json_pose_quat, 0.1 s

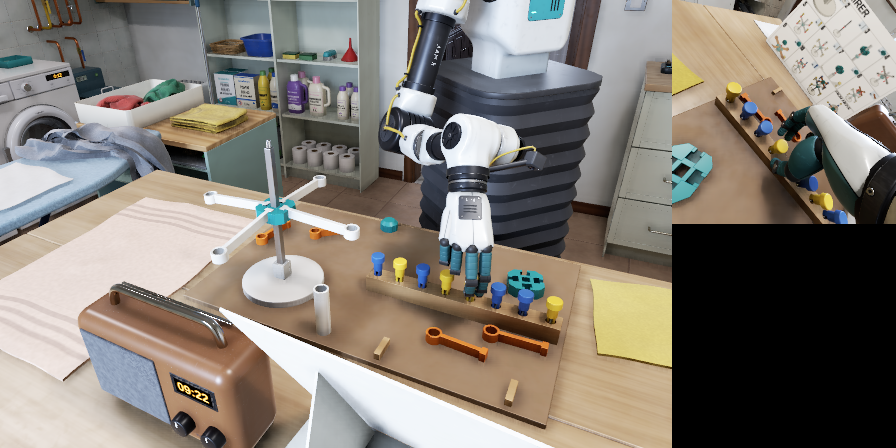R 442 -373 78, 0 0 -100, 89 -46 0, 37, tips 15 21 124, 24 73 125, 7 73 125, -10 40 66, -21 39 59. Base. Camera 996 -769 553, -83 26 -49, 32 95 -4
{"arm": {"position": [0.442, -0.373, 0.078], "rotation": [0.002, -0.855, -0.519, 0.000], "gripper": 0.037, "thumb": [0.015, 0.021, 0.124], "index": [0.024, 0.073, 0.125], "middle": [0.007, 0.073, 0.125], "ring": [-0.010, 0.040, 0.066], "little": [-0.021, 0.039, 0.059]}, "base": [0.000, 0.000, 0.000]}

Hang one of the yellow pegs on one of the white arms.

{"arm": {"position": [0.441, -0.372, 0.078], "gripper": 0.027, "thumb": [0.015, 0.026, 0.124], "index": [0.024, 0.069, 0.125], "middle": [0.007, 0.068, 0.125]}}
